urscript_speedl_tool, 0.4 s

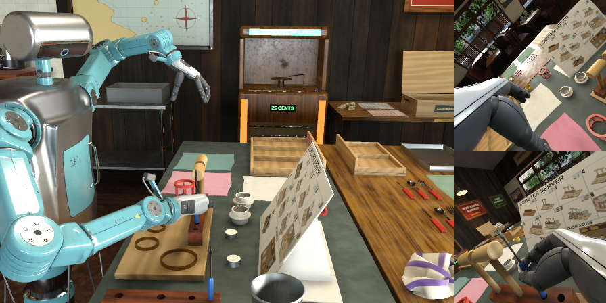R -82 464 1094, 0 30 95, 100 -2 0, 7, tips 15 35 124, 21 56 125, 4 57 125. L -131 248 1484, 0 100 0, -99 0 16, 96, tips 15 12 123, 21 -106 124, 4 -106 125. Base. Camera 601, 0 28 96, 100 -1 0

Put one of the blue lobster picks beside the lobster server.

speedl(in_tool([-0.015, 0.000, 0.005, 0.00, 0.00, 0.00]), a=5) # right
rq_move(255) # right
set_thumb([-0.003, -0.003, 0.002]) # right
set_index([0.000, 0.000, 0.000]) # right
set_middle([0.000, 0.000, 0.000]) # right
speedl(in_tool([0.000, 0.000, 0.000, 0.00, 0.00, 0.00]), a=5) # left
rq_move(0) # left
set_thumb([0.000, 0.000, 0.000]) # left
set_index([0.000, 0.000, 0.000]) # left
set_middle([0.000, 0.000, 0.000]) # left
set_base([0.000, 0.000, 0.000])
